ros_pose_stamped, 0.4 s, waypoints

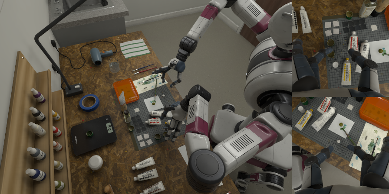R 609 59 96, 19 58 -79, 97 -21 8, 36, tips 0 -27 145, 23 102 129, 0 27 147, -23 100 131. L 536 306 83, 48 35 -80, 57 -82 -3, 42, tips 0 30 145, 23 -95 135, 0 -29 147, -23 -95 135. Camera 439 703 842, 26 -53 -80, -90 -43 -1
right_pose: {position: {x: 0.6092, y: 0.0591, z: 0.0965}, orientation: {x: -0.729, y: -0.605, z: -0.273, w: 0.170}}
right_gripper: {position: 0.0358}
right_thumb: {thumb_x: 0.0000, thumb_y: -0.0270, thumb_z: 0.1446}
right_index: {index_x: 0.0230, index_y: 0.1019, index_z: 0.1293}
right_middle: {middle_x: 0.0000, middle_y: 0.0266, middle_z: 0.1466}
right_ring: {ring_x: -0.0230, ring_y: 0.1003, ring_z: 0.1313}
left_pose: {position: {x: 0.5357, y: 0.3061, z: 0.0834}, orientation: {x: -0.909, y: -0.277, z: -0.294, w: 0.105}}
left_gripper: {position: 0.0418}
left_thumb: {thumb_x: 0.0000, thumb_y: 0.0305, thumb_z: 0.1448}
left_index: {index_x: 0.0230, index_y: -0.0951, index_z: 0.1349}
left_middle: {middle_x: 0.0000, middle_y: -0.0290, middle_z: 0.1467}
left_ring: {ring_x: -0.0230, ring_y: -0.0955, ring_z: 0.1348}

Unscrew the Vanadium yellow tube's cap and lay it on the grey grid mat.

right_pose: {position: {x: 0.6038, y: 0.0128, z: 0.1385}, orientation: {x: -0.720, y: -0.557, z: -0.331, w: 0.249}}
right_gripper: {position: 0.0450}
right_thumb: {thumb_x: 0.0000, thumb_y: -0.0320, thumb_z: 0.1445}
right_index: {index_x: 0.0230, index_y: 0.1022, index_z: 0.1290}
right_middle: {middle_x: 0.0000, middle_y: 0.0309, middle_z: 0.1464}
right_ring: {ring_x: -0.0230, ring_y: 0.1034, ring_z: 0.1282}
left_pose: {position: {x: 0.5556, y: 0.3714, z: 0.1086}, orientation: {x: -0.889, y: -0.259, z: -0.362, w: 0.106}}
left_gripper: {position: 0.0502}
left_thumb: {thumb_x: 0.0000, thumb_y: 0.0343, thumb_z: 0.1447}
left_index: {index_x: 0.0230, index_y: -0.1028, index_z: 0.1290}
left_middle: {middle_x: 0.0000, middle_y: -0.0325, middle_z: 0.1468}
left_ring: {ring_x: -0.0230, ring_y: -0.1012, ring_z: 0.1299}
